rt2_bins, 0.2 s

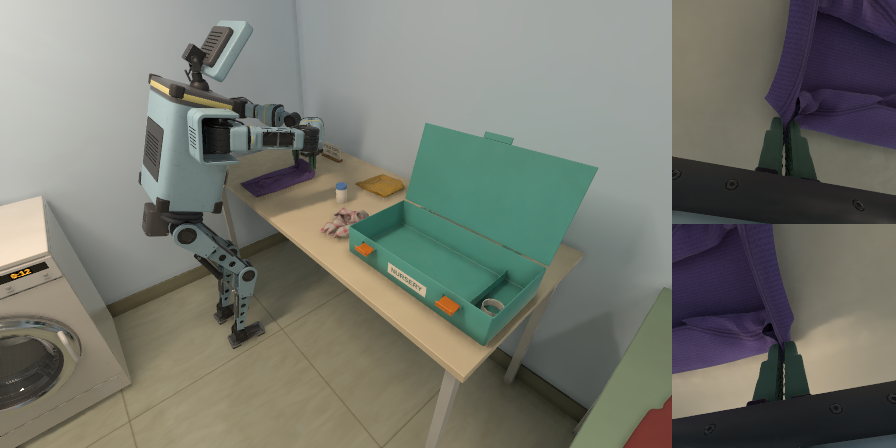R 555 -60 859, -1 0 -100, 100 1 -1, 4. L 551 94 863, 1 0 -100, -100 0 -1, 5. Base. Camera -323 -1409 1547, 50 67 -55, 79 -61 -2

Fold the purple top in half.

0 123 128 134 128 126 128 242 123 129 134 128 125 128 250 128 128 128
